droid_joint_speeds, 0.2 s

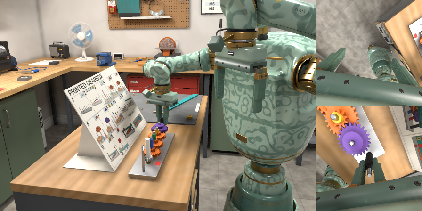R joints 86 43 -74 121 128 -125 87, 421 -167 73, 0 0 -100, 53 -85 0, 18. L joints 136 50 -102 90 164 -135 91, 486 305 295, 0 0 -100, 0 -100 0, 110. Torso joints 286. Base. Camera 932 771 490, -44 -84 -31, -88 47 -3

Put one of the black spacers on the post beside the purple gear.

[0.01, 0.00, 0.00, 0.00, 0.01, 0.00, 0.00, 0.70, 0.00, 0.00, 0.00, 0.00, 0.00, 0.00, 0.00, 0.00, 0.000, 0.000, 0.000, 0.00]
